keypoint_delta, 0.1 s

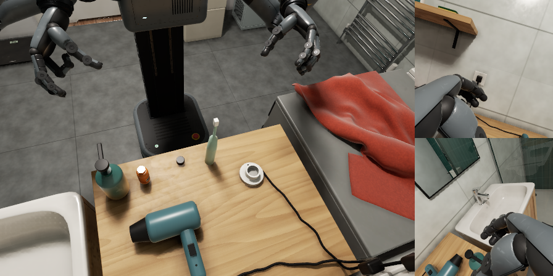R -240 402 378, 64 55 -53, -74 25 -62, 76, tips 17 0 124, 28 92 125, 6 93 125, -13 40 67. L 207 394 466, -51 49 -71, -69 26 67, 76, tips 17 0 124, 28 -92 125, 6 -93 125, -17 -93 121. Camera 699, 6 85 51, 100 -8 0

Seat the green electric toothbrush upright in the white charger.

R533517486480532509499518522t500503500i499488500m500488500r500500500 L489525472500505515484516514t500495500i500503501m500502500r500503500
